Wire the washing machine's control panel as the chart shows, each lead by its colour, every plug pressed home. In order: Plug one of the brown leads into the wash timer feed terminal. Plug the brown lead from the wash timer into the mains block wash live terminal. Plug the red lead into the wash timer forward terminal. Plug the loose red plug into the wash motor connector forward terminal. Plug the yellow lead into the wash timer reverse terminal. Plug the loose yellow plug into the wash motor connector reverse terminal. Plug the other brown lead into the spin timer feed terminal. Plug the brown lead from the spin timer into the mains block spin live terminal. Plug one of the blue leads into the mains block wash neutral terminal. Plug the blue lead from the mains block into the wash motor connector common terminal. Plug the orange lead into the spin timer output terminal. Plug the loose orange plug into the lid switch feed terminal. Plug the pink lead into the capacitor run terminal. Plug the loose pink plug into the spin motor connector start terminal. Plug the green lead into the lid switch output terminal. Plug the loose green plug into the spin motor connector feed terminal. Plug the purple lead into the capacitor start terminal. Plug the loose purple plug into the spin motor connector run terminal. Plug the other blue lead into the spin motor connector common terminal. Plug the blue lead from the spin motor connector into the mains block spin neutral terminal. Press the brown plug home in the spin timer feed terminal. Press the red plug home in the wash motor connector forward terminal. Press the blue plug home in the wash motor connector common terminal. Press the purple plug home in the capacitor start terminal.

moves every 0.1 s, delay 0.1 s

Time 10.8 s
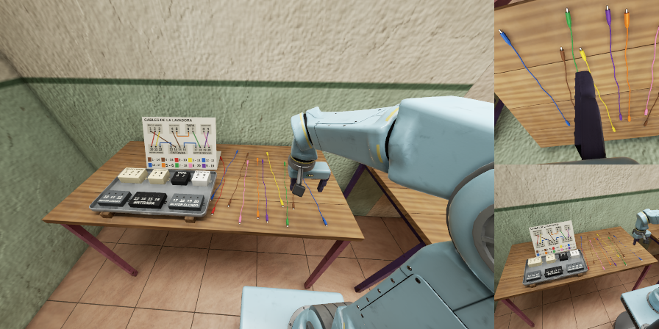C541 R539601336500600500400500506072e550523260

hold
B500505500
B500518500
B500533500
B500541500
B500539501
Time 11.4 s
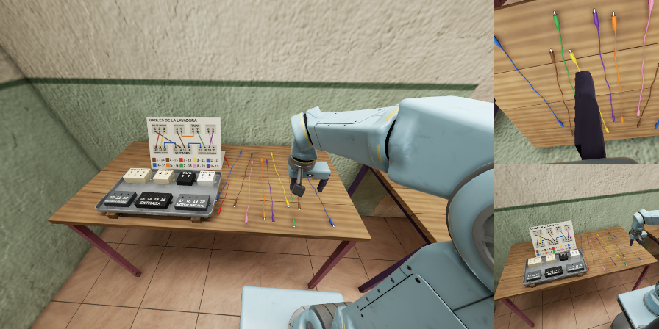C541 R539601336500600500400500506072e553523260

B500521501
hold
B500498506
B500498517
B500499529
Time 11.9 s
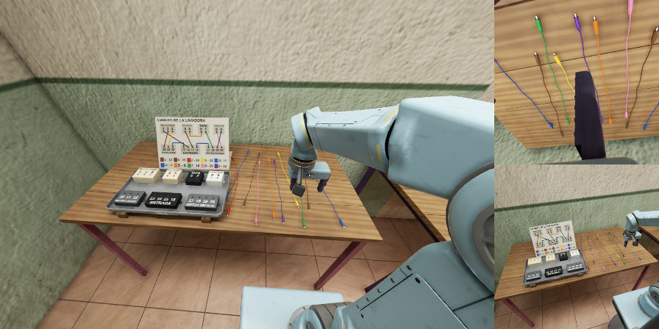C541 R539601336500600500400500506072e550523260

B500500539
B500500549
B500500558
B500500566
B500500572
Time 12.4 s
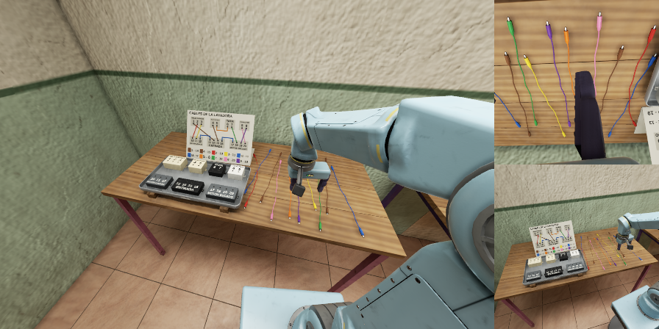C541 R539601336500600500400500506072e551523260

B500500576
B500500577
B500500578
B500500578
B500500575
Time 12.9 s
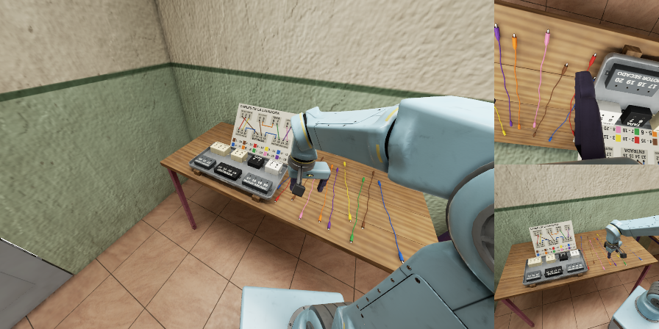C541 R539601336500600500400500506072e551523260

B500500571
B500500565
B500500557
B500500548
B500500538
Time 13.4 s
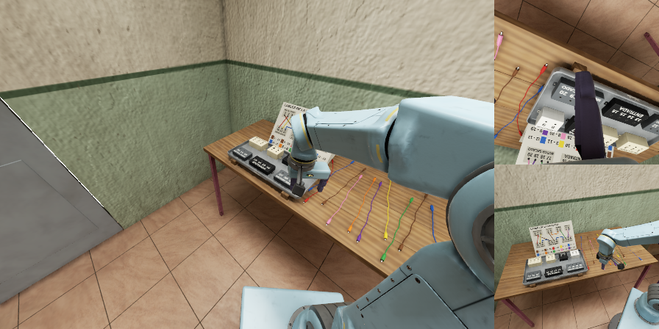C541 R539601336500600500400500506072e551523260

B500500528
B500500518
hold
hold
B500500500
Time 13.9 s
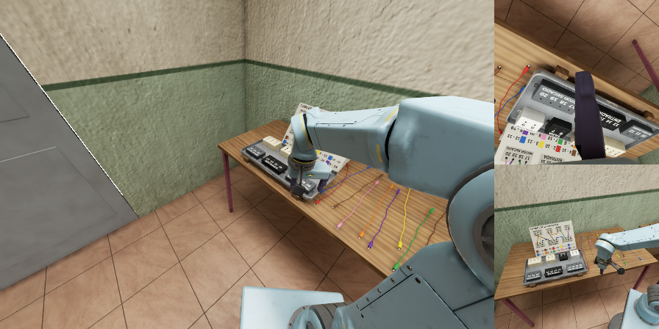C541 R539601336500600500400500506072e550523260

hold
R499501502
R498502504501502501500
R496504507502503502500
R494505509502504502500
R493506512503505503500
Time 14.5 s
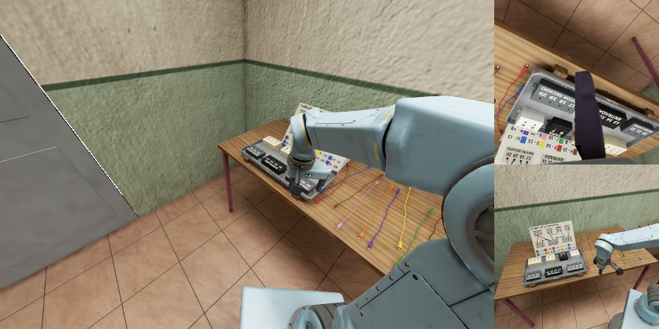C541 R538602338499600501400498508072e550523261

R492507514504506504500
R490508517504507505500
R489510520504508506500
R488511522505510507500
R488510524506512508500
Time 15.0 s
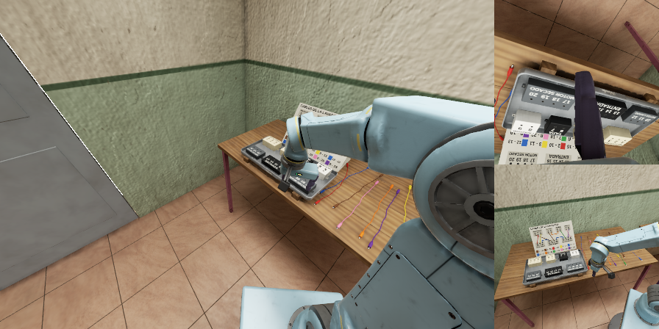C541 R533606346491599508402490520072e550524268

R487511526506513509500e504503518
R488511528506515510500e507503520
R488511532507518512500e508504522
R488510532506518513500e508505522
R489509531506519514500e509505522
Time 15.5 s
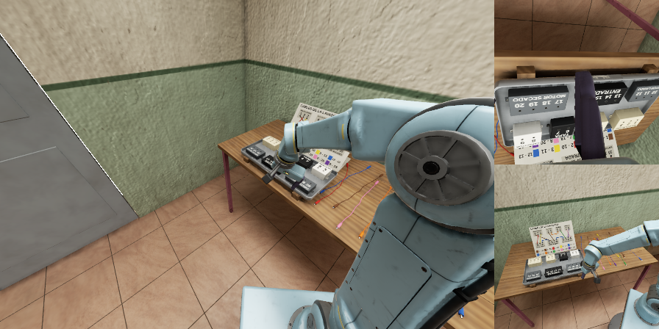C541 R526612361478595523414470542072e551526278

R492508534506522515500e511506522
R495507535506523516500e513507522
R498505534505524517500e516508521
R501503534505526518500e518509521
R505502534505527519500e520509520
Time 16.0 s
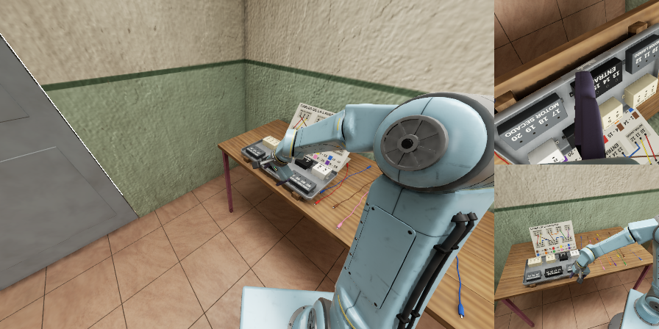C541 R523616379466584543449445566072e558529291

R510501533504528520500e522510519
R515500532504528520500e524511518
R520498531504529520500e526512516
R524498528503530520500e528513514
R528497525503530521500e528513512
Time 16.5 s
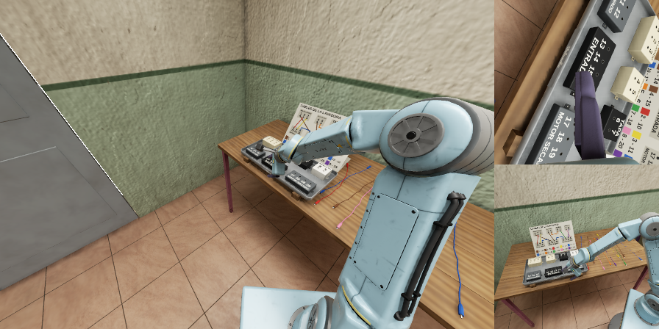C541 R529617397468567567511432573072e570535301

R531497522503530521500e529514510
R534497518502528520500e530514508
R537498514502528519500e530514506
R538499510502528518500e529514504
R538500507502527517500e528514502
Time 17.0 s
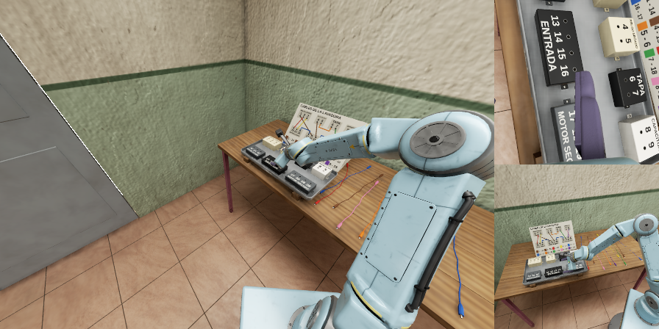C541 R546615408487555583570446547072e585542306

R538499504502526517500e527514500
R537499501501524516500e525513498
R536500498501523514500e524513497
R535500497501522513500e523512497
R532501495501520512500e521511496
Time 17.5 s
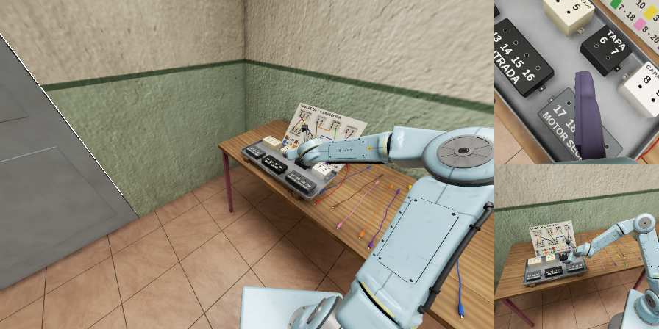C541 R567615410511553584596472505072e599549306

R529501494501518511500e519510495
R527501493501516509500e517510495
R524500493501514508500e515508495
R520500493501512507500e512507495
R516501493501511506500e510506496
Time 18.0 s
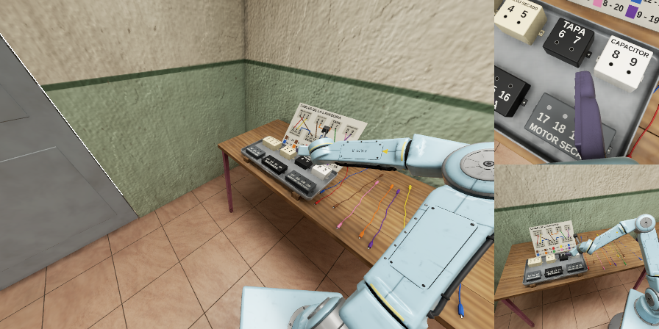C541 R582615406527555579596492473072e609555303

R513501494500508504500e508505497
R510500496500506503500e506504498
R507500498500504502500e504503499
R503500499500502501500
R501500499
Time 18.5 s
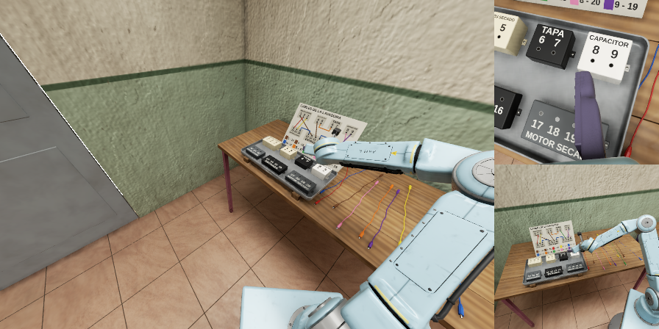C541 R589615404534557575591500459072e613558301

hold
hold
R501504499497502502460
R502508498494503505460
R502513498491504507460
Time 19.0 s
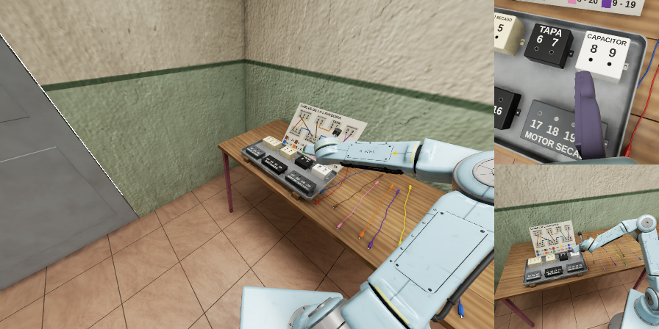C541 R590616403534559573591500458072e613557301

R503516497489506508460
R503517497488507509471e500506508
R504517496488507510500
R504518496487506510500
R503518497487506510500
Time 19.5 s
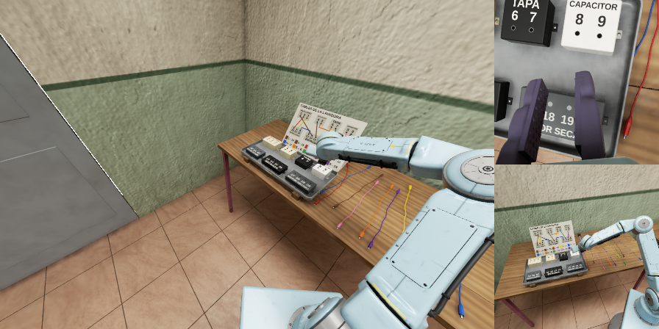C541 R591624402531577556585505448024e613559305

R503517497488506509500
R503517496488507509500
R502516496487507509500e504514512
R503516496487506510500
R503517496487506510500
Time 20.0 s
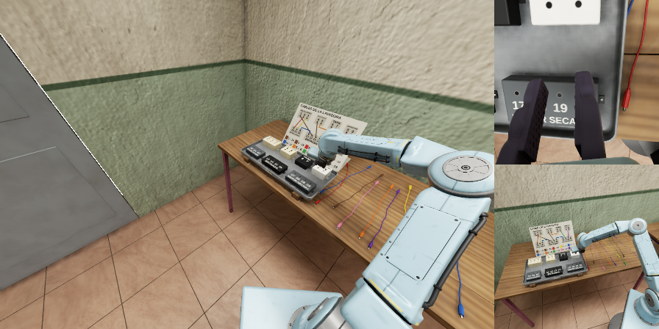C541 R593633400521592533577505436024e614565311

R502516497488507509500
R501516497488507509500
R502517496488506509500
R502517496489505508500
R502518496491504507500
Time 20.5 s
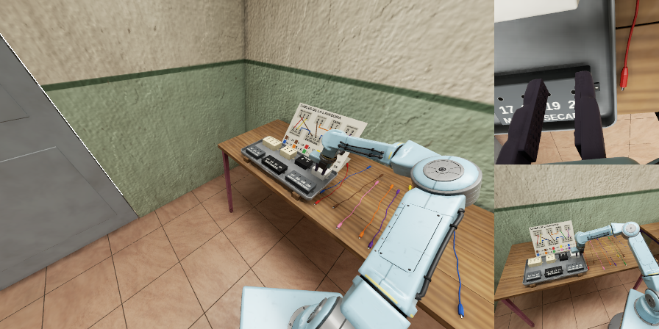C541 R594643398506599509568502427024e615573318

R501519497495503504500e505515506
R502521498e507514504
R502523499e506513503
R502523499e505512503
R500519499e504510502
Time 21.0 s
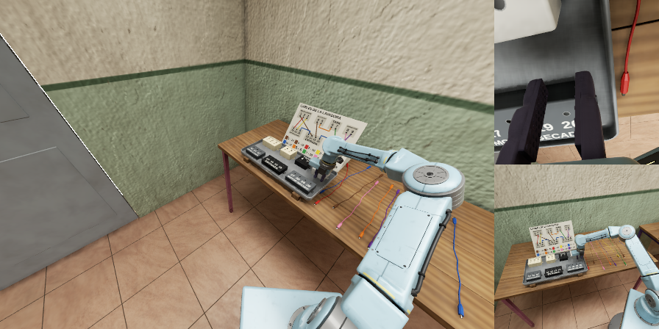C541 R595654396500600500565500424024e617581321

R500513499
hold
R500502500
hold
hold
R501500499
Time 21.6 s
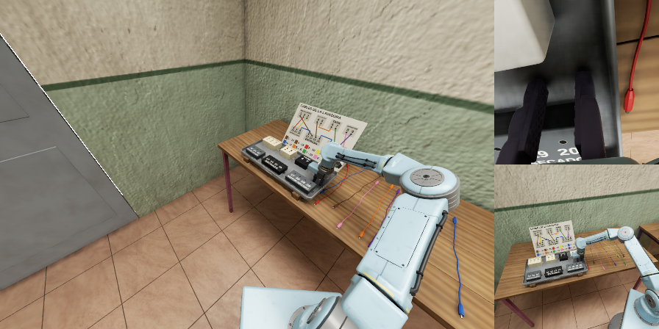C541 R595660396500600500565500424024e619584322

R502500498
R503499497
R503499496
R503499496
R503499496
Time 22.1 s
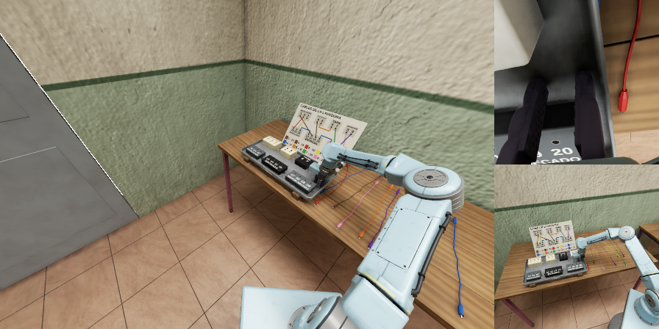C541 R596659394500600500565500424024e619584320

R504500496
R505500496
R504500496
R504500496
hold
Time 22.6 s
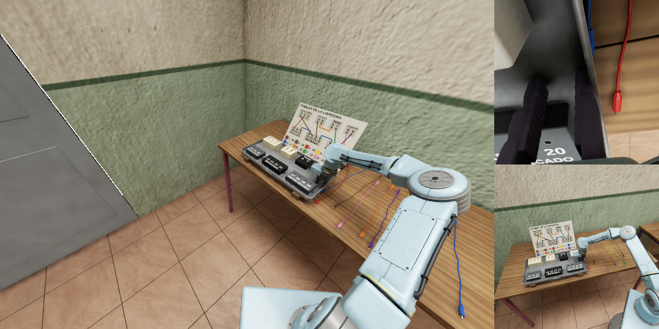C541 R598659393499600501565501424024e621583318

hold
R505500494
R506500493
R507500491
R508500490
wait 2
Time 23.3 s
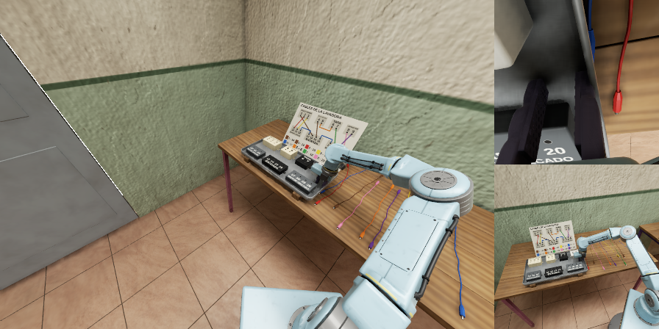C541 R598659392499600501565502424024e621582317

R506500493
R504499496
R500494500
R497486504e494495503
R496473504e492489500
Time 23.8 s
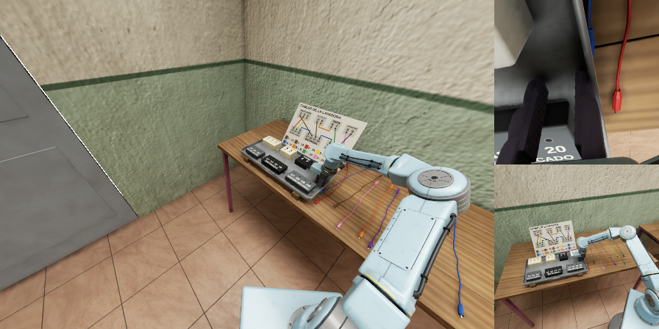C541 R597658394500600500565501424024e620582319

R498468501e493484496
R508477487498504502500e502484485
R517490472497507504500e512488475
R520498466497509504500e517491470
R520498466497509504500
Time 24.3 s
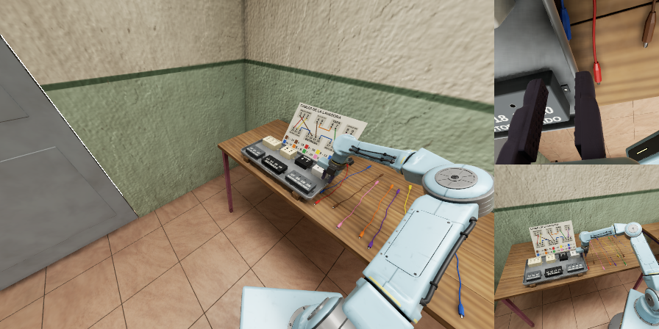C541 R601647387496600498559500420024e620575313

R520499466497509504500
R520502467497508504500
R516514475498505503500e515505480
R513526484e515514489
R510527490499501501500e512515495
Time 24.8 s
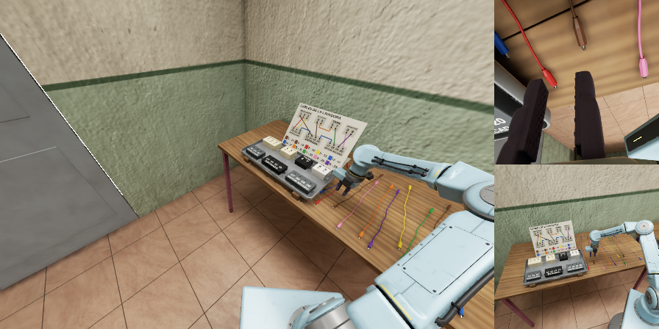C541 R611651371490599495548500412024e629573298

R507519493e508511497
R504510497
hold
hold
R500500500
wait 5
R502500499 B500500502
R506500497500501500500 B500500506
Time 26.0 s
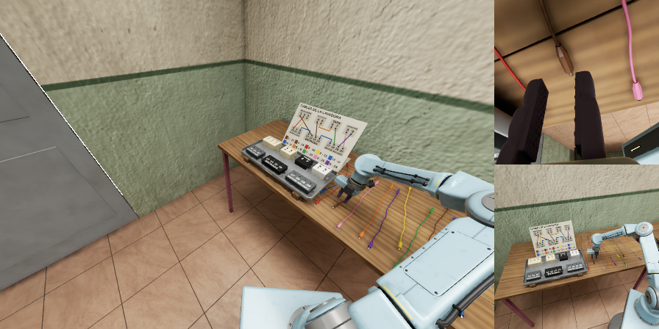C541 R614658368489599494548500412024e632577296

R510500495500502500500 B500500510
R513500493500503500500 B500500514
R515500491500504500500 B500500518
R517500490500504499500 B500500520
R517500491500504499500e506501488 B500500520
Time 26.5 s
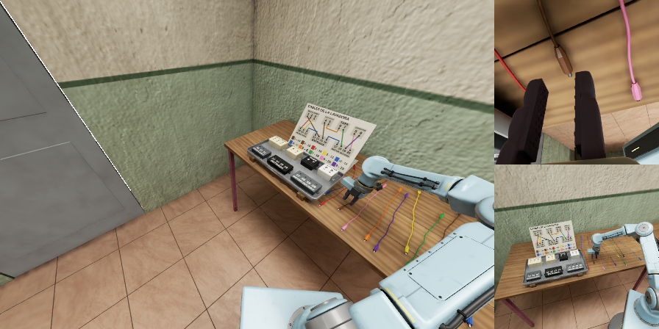C541 R620658365489599495543500410024e634577292

R516500491500504500500 B500500519
R514500491500503500500 B500500517
R511500492500503500500 B500500514
R508500495 B500500510
R505500497500501500500
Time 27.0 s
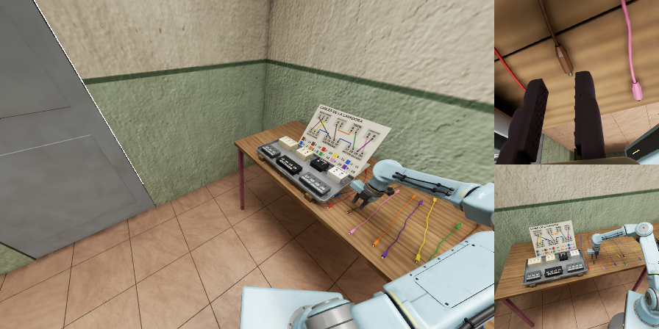C541 R627658360489599495537500407024e636577287

hold
hold
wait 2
R500499500
Re498503498
Re496506497
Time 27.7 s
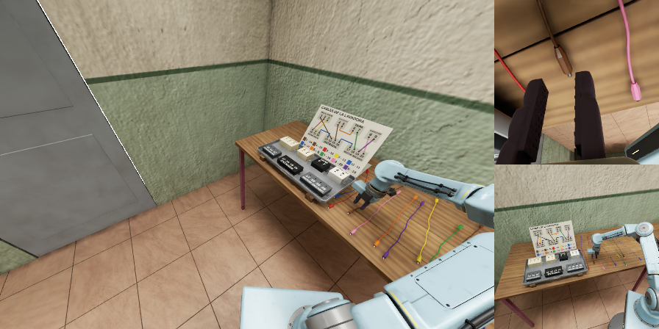C541 R628658360489599495537500407024e636577286

Re495507497
Re495507497
R500500500e495507498
Re496506498
R500501500
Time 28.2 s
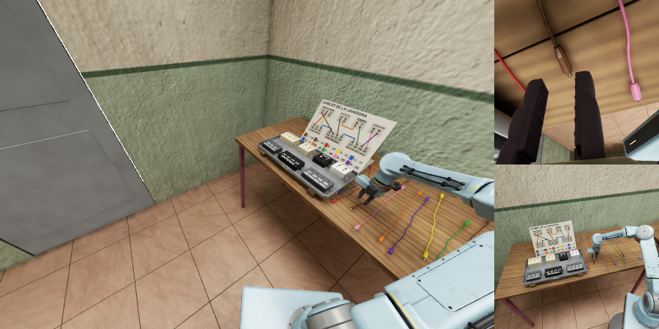C541 R628649360489599496537500407024e634572285

Re499502500
hold
R500500500
hold
hold
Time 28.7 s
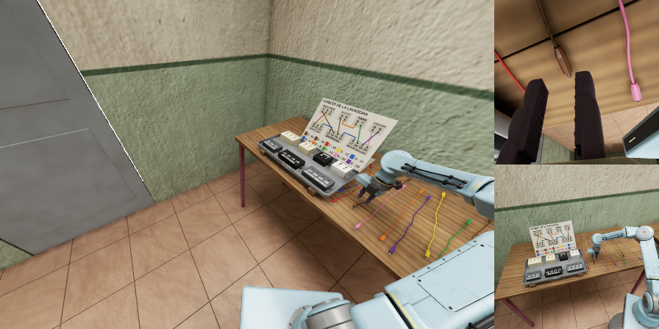C541 R628647360489599495537500407024e633571284

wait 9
R498505500500499500496
R496511501500498500500
R493517502500497500500
R491519502500496500500
R494517501
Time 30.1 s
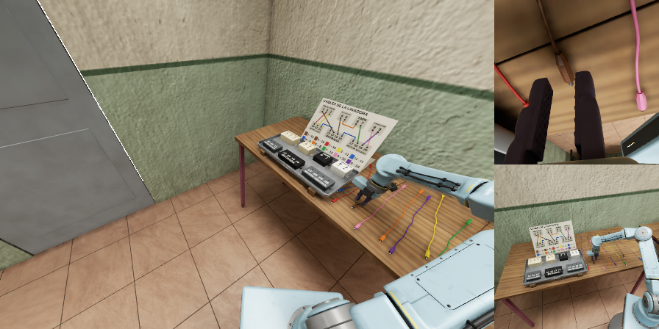C541 R626653360489599495540500408020e634573286

R499512500
R500508500
R500506501e504507500
hold
R500501500
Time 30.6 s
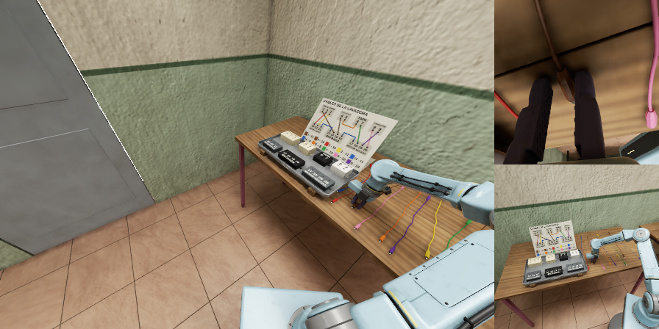C541 R625658360489599495541500409020e636577287

hold
hold
R500500500500500500493
R499500501500500500480
hold
hold
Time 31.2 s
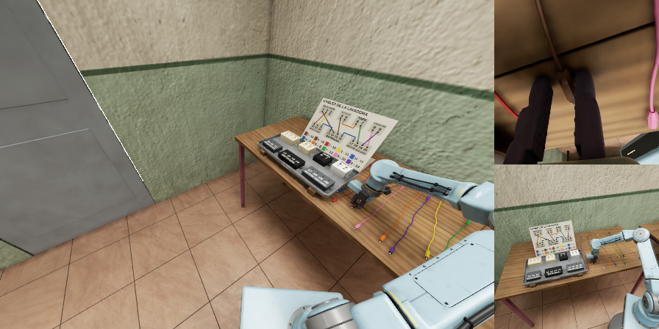C541 R625658361489599495541500409020e636577288

hold
hold
hold
hold
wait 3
R501494501
